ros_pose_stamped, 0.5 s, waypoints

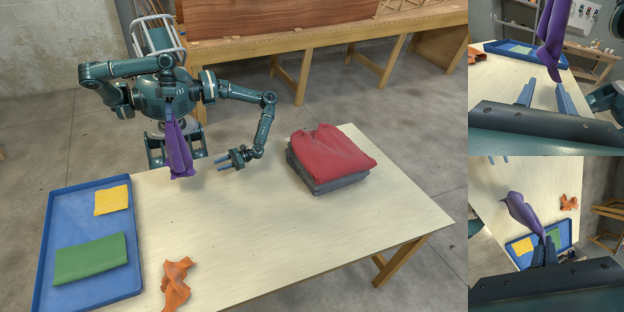R 402 -18 1275, 41 -17 -90, 91 8 40, 2. L 393 169 942, 4 -99 -14, -100 -4 0, 40. Base. Camera 1326 -28 1938, -68 20 -70, 29 96 0
right_pose: {position: {x: 0.4023, y: -0.0179, z: 1.2755}, orientation: {x: 0.675, y: 0.703, z: 0.082, w: 0.210}}
right_gripper: {position: 0.0020}
left_pose: {position: {x: 0.3932, y: 0.1693, z: 0.9421}, orientation: {x: 0.545, y: -0.520, z: 0.475, w: 0.455}}
left_gripper: {position: 0.0399}
base: {forward: 0.0000, left: 0.0000, turn_left: 0.000}

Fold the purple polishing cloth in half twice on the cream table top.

right_pose: {position: {x: 0.4022, y: -0.0179, z: 1.2756}, orientation: {x: 0.675, y: 0.703, z: 0.082, w: 0.210}}
right_gripper: {position: 0.0000}
